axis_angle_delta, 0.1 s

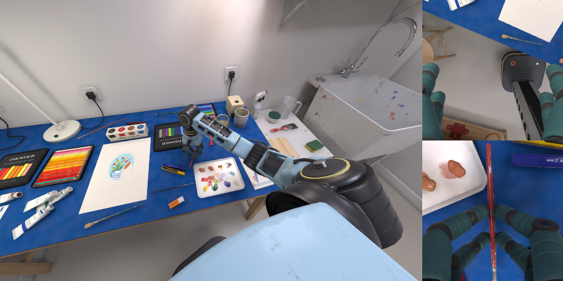R 505 -205 49, -6 5 -100, 69 72 0, 3, tips 19 -11 131, 19 9 131, -19 10 131, -19 -10 131. L 465 328 404, 0 0 -100, 0 -100 0, 112, tips 19 66 131, 19 -66 131, -19 -66 131, -19 66 131. Base. Head -34 49. Camera 118 -43 613, 54 -37 -75, -56 -83 0

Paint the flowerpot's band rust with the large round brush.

right position: -0.2 0.0 0.4; rotation: 0.38 0.39 -0.84 4.8; gripper: 0.0; thumb: 0.0 0.2 -0.1; index: 0.0 -0.5 -0.2; middle: 0.0 -0.5 -0.2; ring: 0.0 0.5 -0.2
left position: 0.0 0.0 0.0; rotation: 0.43 -0.90 -0.05 0.1
